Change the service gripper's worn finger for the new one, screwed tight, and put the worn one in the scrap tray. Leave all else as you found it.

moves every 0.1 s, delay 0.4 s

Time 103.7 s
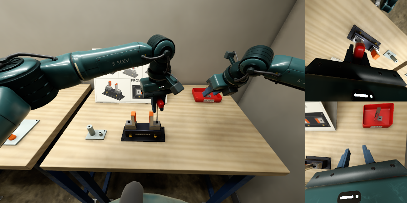C539 R562578358488585551597500523038e625537281 L506578337499600502409500459017e439532304 E492539

L500500501501442500500
L500499501500442500500
L500499501500443500500
L500500500500443500500
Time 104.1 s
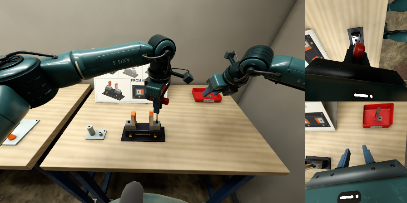C539 R562578358488585551597500523038e625537281 L506578337499600501482501402017e439531304 E492539

L499500500500442500500
L498500501500443501500e499491498
L499500501500443501500
L500500500501442500500
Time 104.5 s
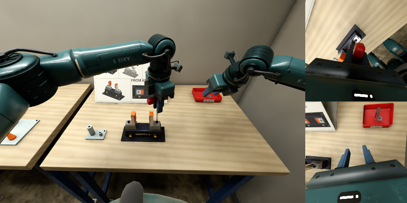C539 R562579358488585551597500523038e625537281 L507578337499600500554501416017e440530304 E492539

L499500499501443500500
L499499500500442500500
L500499500500443500500
L500500499500442500500
